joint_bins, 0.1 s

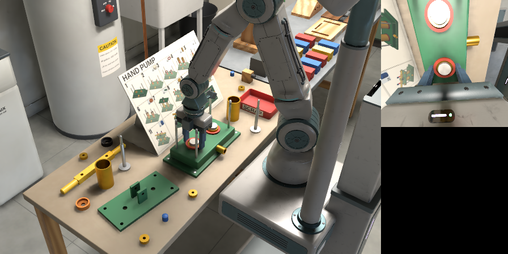R joints -25 16 -13 139 7 25 94, 374 73 66, 0 -1 -100, -100 -4 0, 53. Torso joints 506. Base. Camera -292 920 965, 49 -62 -61, -78 -63 0

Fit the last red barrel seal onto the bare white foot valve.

128 129 128 128 129 127 127 118 128 128 128 128
